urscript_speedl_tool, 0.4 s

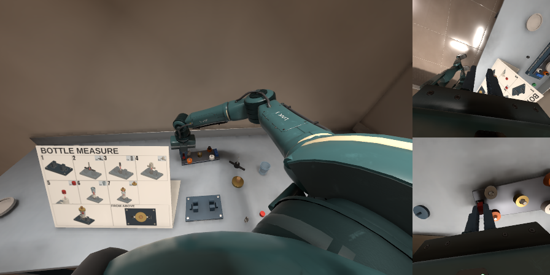R -116 529 473, -9 99 6, 98 8 19, 11. L -560 234 25, 0 100 -1, -22 1 97, 24. Base. Head -35 41. Camera 569, 0 66 75, 100 0 0

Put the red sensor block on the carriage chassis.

speedl(in_tool([0.007, -0.004, 0.009, -0.17, -0.13, 0.00]), a=5) # right
rq_move(255) # right
speedl(in_tool([0.000, 0.000, 0.000, 0.00, 0.00, 0.00]), a=5) # left
rq_move(200) # left
set_base([0.000, 0.000, 0.000])
set_head([0.00, 0.00])
